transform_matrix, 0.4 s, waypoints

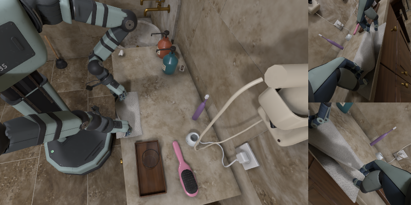R 459 104 17, 2 3 -100, 71 71 4, 3, tips 14 34 101, 17 49 104, 4 50 103, -10 50 102. L 328 233 18, 4 2 -100, -98 -17 -4, 9, tips 13 -26 104, 18 -47 105, 3 -48 105, -11 -49 102. Camera 698 -86 737, -24 48 -84, 84 54 7
right matrix: -0.707 0.707 0.024 0.459 0.707 0.706 0.031 0.104 0.005 0.039 -0.999 0.017; gripper: 0.003; thumb: 0.014 0.034 0.101; index: 0.017 0.049 0.104; middle: 0.004 0.050 0.103; ring: -0.010 0.050 0.102
left matrix: 0.169 -0.985 0.040 0.328 -0.986 -0.168 0.019 0.233 -0.012 -0.043 -0.999 0.018; gripper: 0.009; thumb: 0.013 -0.026 0.104; index: 0.018 -0.047 0.105; middle: 0.003 -0.048 0.105; ring: -0.011 -0.049 0.102

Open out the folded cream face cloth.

right matrix: -0.706 0.708 0.023 0.464 0.708 0.706 0.027 0.095 0.002 0.035 -0.999 0.015; gripper: 0.000; thumb: 0.015 0.045 0.098; index: 0.017 0.040 0.101; middle: 0.004 0.046 0.103; ring: -0.010 0.046 0.102
left matrix: 0.160 -0.986 0.039 0.335 -0.987 -0.160 0.018 0.225 -0.011 -0.041 -0.999 0.017; gripper: 0.000; thumb: 0.013 -0.035 0.105; index: 0.017 -0.040 0.105; middle: 0.003 -0.041 0.105; ring: -0.011 -0.040 0.102
